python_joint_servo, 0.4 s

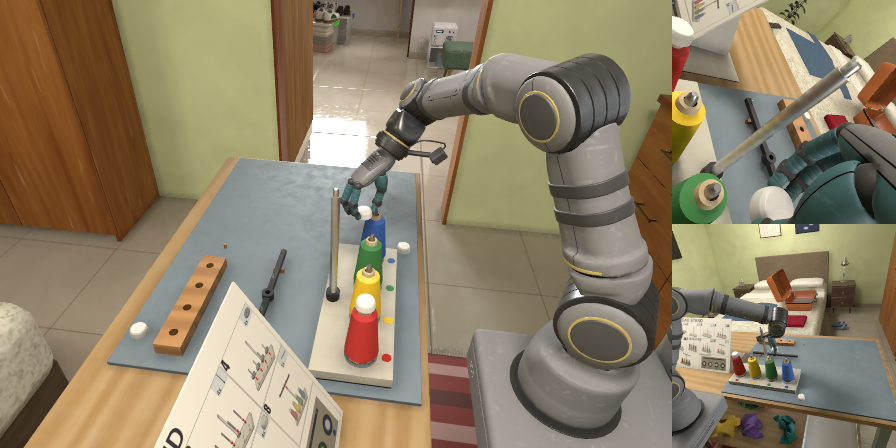R joints 27 21 -33 99 51 74 -112, 376 -262 197, 0 0 -100, 83 56 0, 23, tips 13 22 104, 18 56 105, 3 57 105. Torso joints 530. Base. Camera 352 420 662, 9 -80 -59, -99 -13 3
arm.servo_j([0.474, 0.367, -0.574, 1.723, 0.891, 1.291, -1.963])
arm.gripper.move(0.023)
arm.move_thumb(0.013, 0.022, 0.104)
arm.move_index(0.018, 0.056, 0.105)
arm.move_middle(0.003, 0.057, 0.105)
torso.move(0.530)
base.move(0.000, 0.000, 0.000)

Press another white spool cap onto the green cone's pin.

arm.servo_j([0.465, 0.345, -0.575, 1.758, 0.885, 1.275, -1.969])
arm.gripper.move(0.008)
arm.move_thumb(0.013, 0.033, 0.102)
arm.move_index(0.017, 0.050, 0.103)
arm.move_middle(0.004, 0.053, 0.103)
